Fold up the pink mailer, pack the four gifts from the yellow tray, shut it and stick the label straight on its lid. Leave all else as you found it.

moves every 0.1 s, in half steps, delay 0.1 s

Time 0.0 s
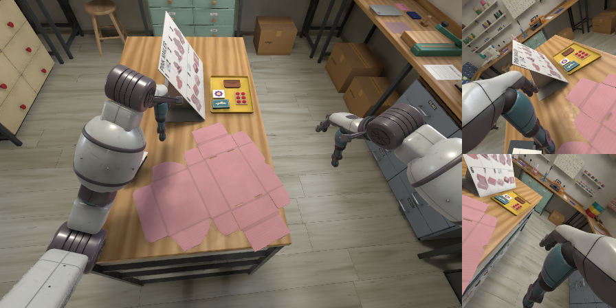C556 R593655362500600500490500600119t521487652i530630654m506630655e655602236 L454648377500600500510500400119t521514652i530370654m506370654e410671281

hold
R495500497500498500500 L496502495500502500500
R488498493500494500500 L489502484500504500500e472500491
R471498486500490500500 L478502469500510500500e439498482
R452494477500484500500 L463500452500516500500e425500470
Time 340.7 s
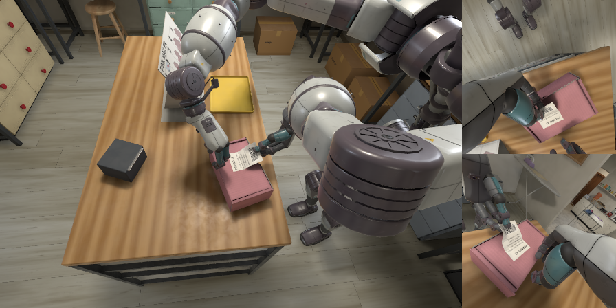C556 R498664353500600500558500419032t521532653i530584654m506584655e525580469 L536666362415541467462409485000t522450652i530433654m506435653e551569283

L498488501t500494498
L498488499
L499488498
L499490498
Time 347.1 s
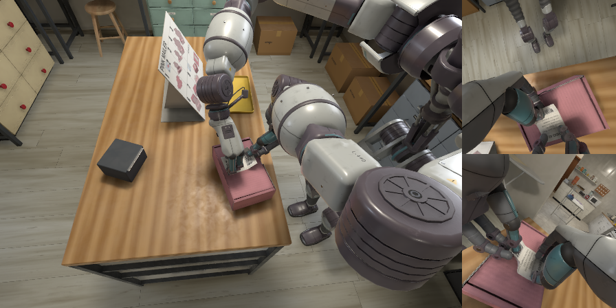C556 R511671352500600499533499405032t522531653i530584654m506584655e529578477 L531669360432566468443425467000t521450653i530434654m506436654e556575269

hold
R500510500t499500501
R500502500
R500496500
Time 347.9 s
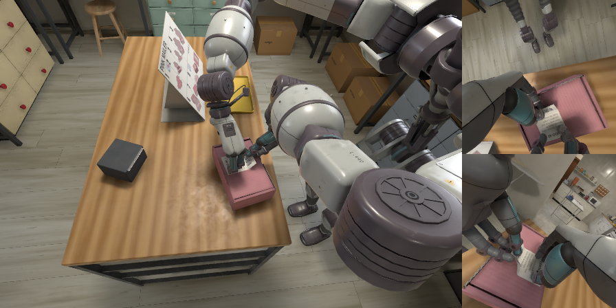C556 R513669353501600498533498406032t521531654i530584654m506584655e530578479 L530669360432566468443425467000t521450653i530434654m506436654e556575268

R540504514
R524514509e504496507
R508514502 Le499496504
R500514500t501501499
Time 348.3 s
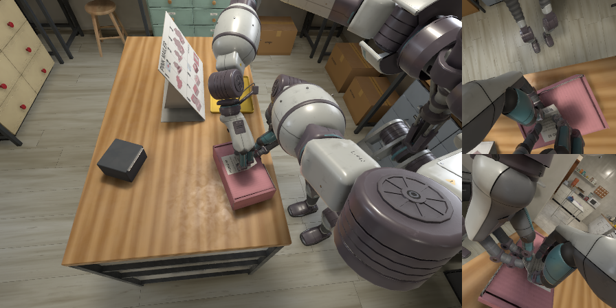C556 R520670355500600497533497406033t521531654i530584654m506584655e533577483 L531669360432566468443425467000t521451653i530434654m506435654e556575268

R496508499
R501516502
R499512502t500499500
hold
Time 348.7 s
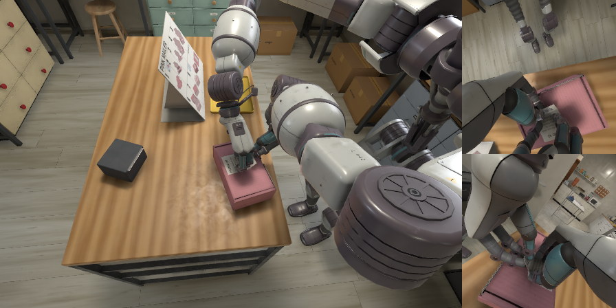C556 R520671355501600498533498406031t521533652i530584654m506584655e532576482 L531669360432566468443425467000t521451653i530434654m506435654e556574269

Lt500494498
Rt500500501i500499500m500499500 Lt500493498i500503499m500504498
Rt501504499i500497499m500498499
Rt501506499i500496499m500497499 Lt500495498i500502499m500503498
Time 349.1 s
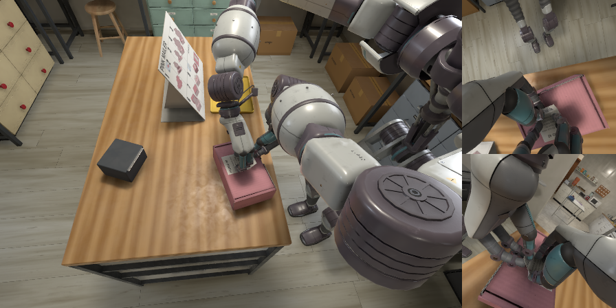C556 R520671355500600498533498406030t521533653i530584654m506584655e532576481 L531669360432566468443425467000t521450653i530434654m506435654e556574269

Rt500498501i500501501m500501500 Lt501502499i499500500m501500500
Lt502502499i499500500
Lt502502499i500501500
Rt500497501 Lt502504500m499501500
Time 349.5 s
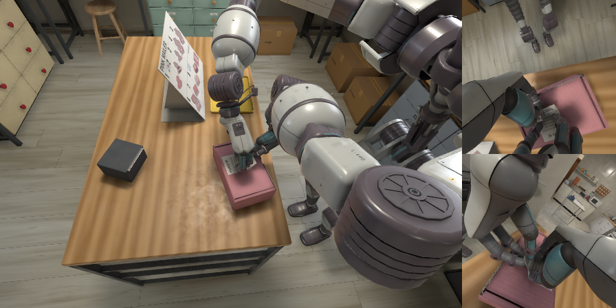C556 R520671355500600498533498406030t521533653i530584655m506584654e532576481 L531669360432566468443425467000t523452652i529433654m507435654e556574269

Rt500497501 Lt499507501
Rt500496501 Lt497507501
Lt497504501
hold
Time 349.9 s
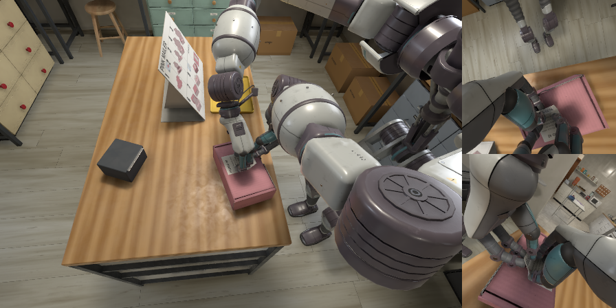C556 R520671355500600498533498406031t521533653i530584655m506584654e532576481 L531669360432566468443425467004t522459653i530434654m506435654e556574269

hold
Rt500496501
hold
Rt501495501
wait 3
Rt500495501 L502500501
L504500501
Rt500494501 L508502502
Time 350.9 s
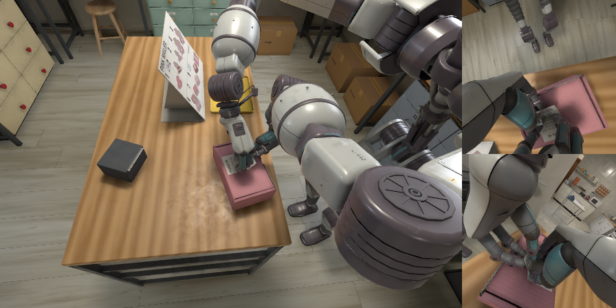C556 R520671355500600498533498406031t521532653i530584655m506584654e532576481 L531669360432566468443425467005t521460653i530434654m506435655e556574269

L508500502
L510500503
L510498503
R501512502 L513498506
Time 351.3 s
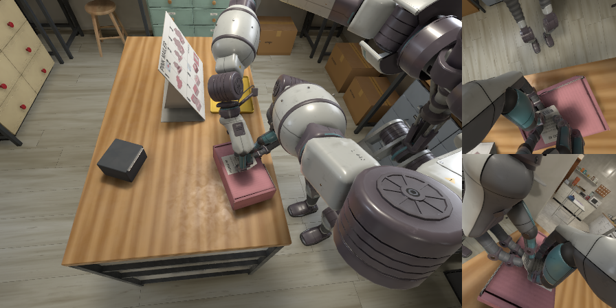C556 R520671355500600498533498406031t522532653i530584655m506584654e532576481 L532669360432566468443425467006t521460653i530433655m506434655e556574269

L515498507i500501500
L517498507
Rt499495501 L517498507
Rt498495501 L517498507m501502498
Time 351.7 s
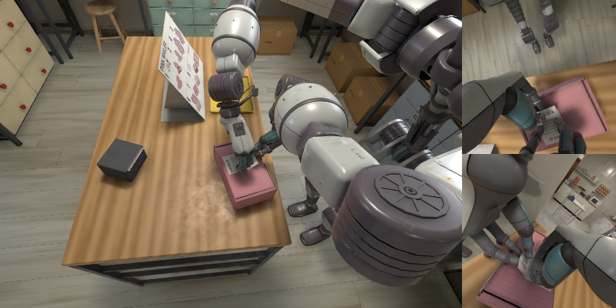C556 R520671355501600499533498406032t523531653i530584655m506584654e532576481 L534669361432566468443425466006t521460653i530433655m505433656e556575270

L517500507
Rt496495501 L515500507
Rt495496501 Lm500502498
Rt494496501
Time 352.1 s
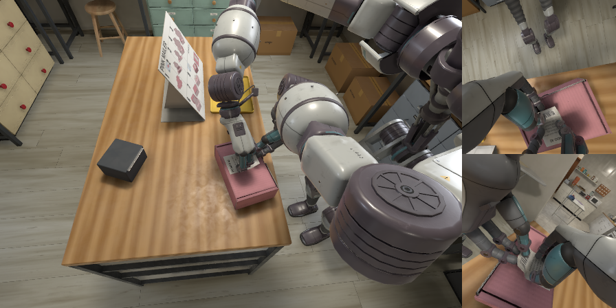C556 R520671355501600499533499405033t525531654i530584655m506584654e532576481 L536669362432566467443425466006t520460653i530434655m506434656e555575270

Rt494496500
Rt494496500 Lt500501500
Rt494496500
L496502499
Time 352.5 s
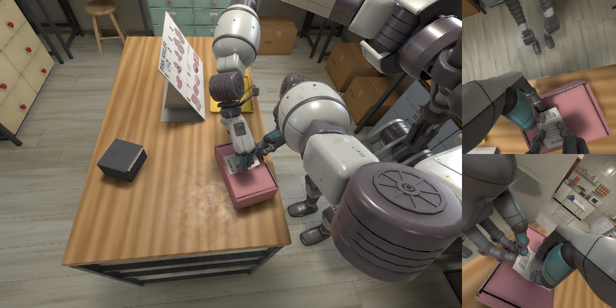C556 R520671355501600499532499405033t523531653i530584655m506584654e532576481 L537669363432566468443425467005t520460653i530434655m506435654e555575271

Rt494496500 L494502498t500501500
hold
Rt494497500
hold
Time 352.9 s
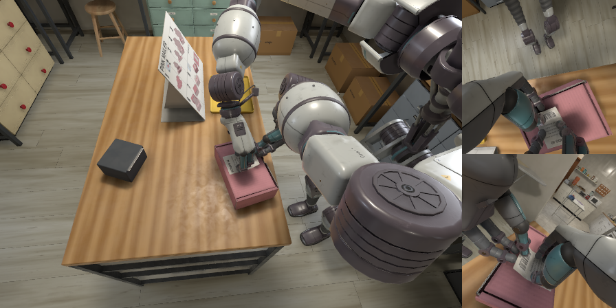C556 R520671355501600499532499405033t522531653i530584655m506584654e532576481 L537669362432566468443425467006t520462653i530434655m506435654e555575270

hold
hold
L508498502
L520492504
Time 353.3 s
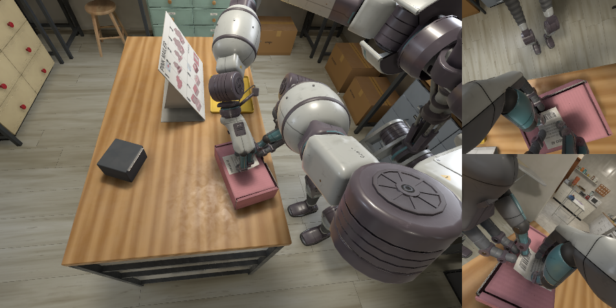C556 R520671355501600499532498405032t521531653i530584655m506584654e532576481 L537669362432566468443425467006t520462653i530434655m506435654e555575270

L527488506e498488508
L526488504e498486506
Rt496498501 L521488494499502498500
L515486477499508496500
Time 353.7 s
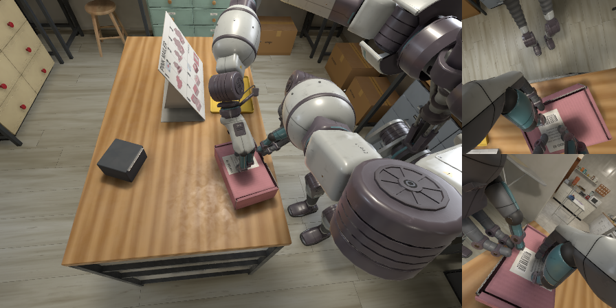C556 R520671355501600499532499405032t520531653i530584655m506584654e532576481 L542667363432566468443425467006t520462653i530434655m506435654e555573271

L518480455500514492500
L526474435501520490500
R498504499t497496500 L527468423502522488500e557468408
R499496502 L526464420500522487500e561466408
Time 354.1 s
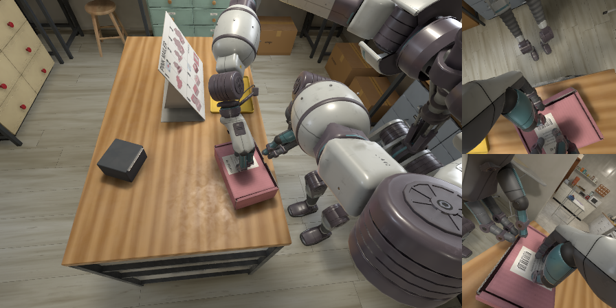C556 R520671355501600499532498405031t520532654i530584655m506584654e532576482 L546663356432569474437428472006t520462653i530434655m506435654e560570262

R501488502t498497500 L516464419500522487500e569468410
R505484504t502501500 L507466421500522487500e573478411
R504476499t504502500 L489460419499522489500e575472418
R512492502 L483470418500520487500e572486426
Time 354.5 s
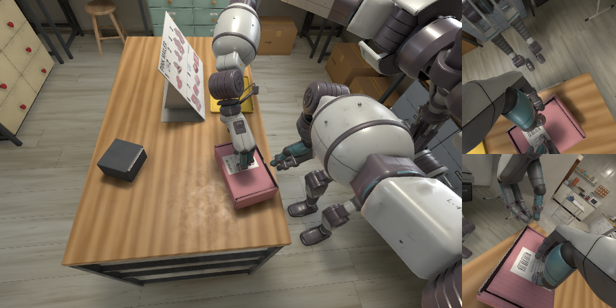C556 R520668356500600497533497406034t518529654i530584655m506584654e533575483 L549655340435574485428433483007t520462653i530434655m506435654e574564243

R510490503 L473468417500520487500e573488432
R508484502t501501500 L468462419499520489500e570484440
R517500507 L472472421499520489500e564494448
R519500506 L467468421498518491500e559494455
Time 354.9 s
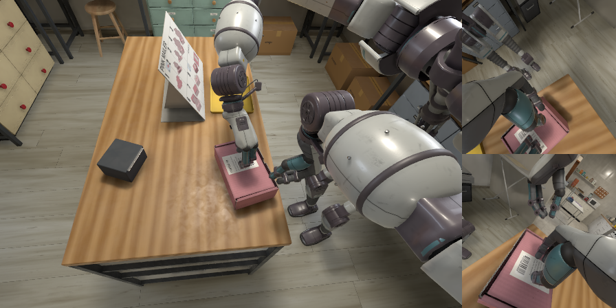C556 R522666356501600497533497406033t521531654i530584655m506584654e534574484 L546649325440580495420440494007t520462653i530434655m506435654e589561228

R519498506 L467466421498518491500e556492460
R521502506 L470474424499518489500e545496468
R521504508 L477482439498514491500
R521502508 L485488460499510496500
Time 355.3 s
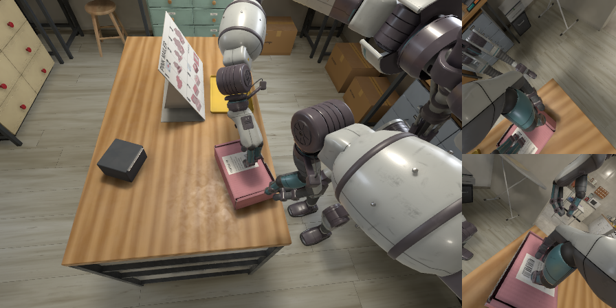C556 R526666357501600498533497406032t521531654i530584655m506584654e535573485 L540643309445584503416445505007t520462653i530434655m506435654e601561220

L493494481
hold
R500500500
hold
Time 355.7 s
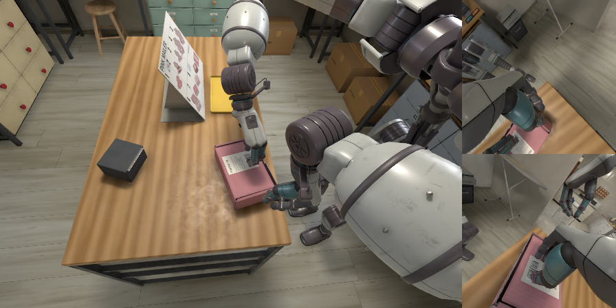C556 R529666358501600497533497406032t521531654i530584655m506584654e536573487 L538642304447585506416447508007t520462653i530434655m506435654e604561218

hold
hold
hold
L504498501
hold
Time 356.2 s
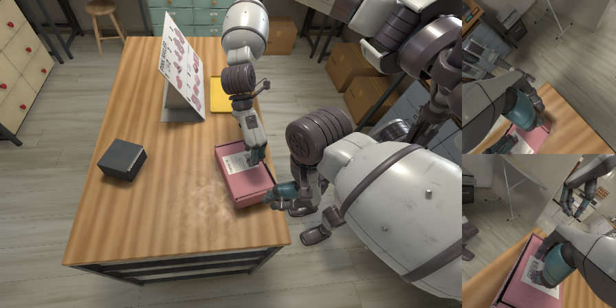C556 R529666358501600497533497406032t521531654i530584655m506584654e536573487 L538642304447585505416447508007t520462653i530434655m506435654e604561218

hold
hold
R504514501
R506528502
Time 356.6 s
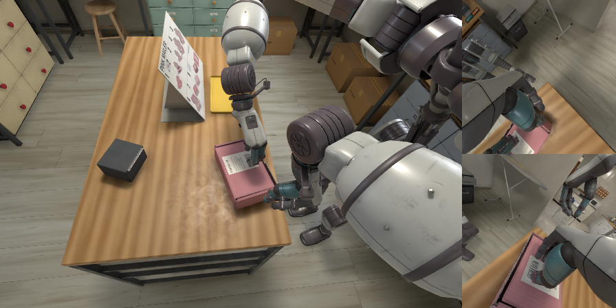C556 R529666358501600497533497406032t521531654i530584655m506584654e536573487 L539641304447585505416447508007t520462653i530434655m506435654e604560218

R506530502
R502518499
R500510500
R500508500
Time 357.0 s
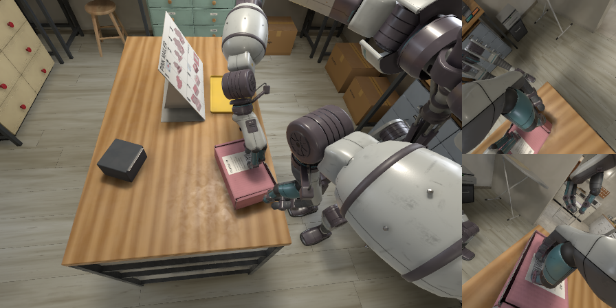C556 R530671358501600497533497406032t521531654i530584655m506584654e535575486 L538641304447585505416447508007t520462653i530434655m506435654e604560218

hold
hold
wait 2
R499496502
R497486503
